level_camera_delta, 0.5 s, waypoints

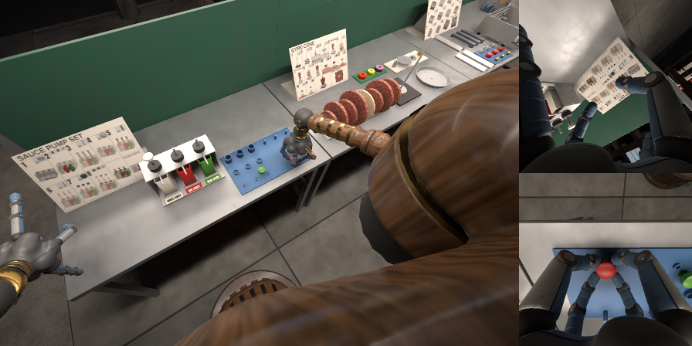R 179 939 653, 0 100 0, -97 0 25, 36, tips 0 -26 179, 28 0 179, 0 29 179, -28 0 179. L -641 691 192, -38 66 65, -86 0 -50, 57, tips 0 39 179, 146 0 158, 0 -38 179, -145 0 158. Base. Camera 1773, 0 86 52, 100 0 0

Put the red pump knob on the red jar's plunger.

R486465497500500500482t500512494i483500491m500483493r517500491 L500500500500500500501t500500500i500500500m500500500r499500500 B500500500
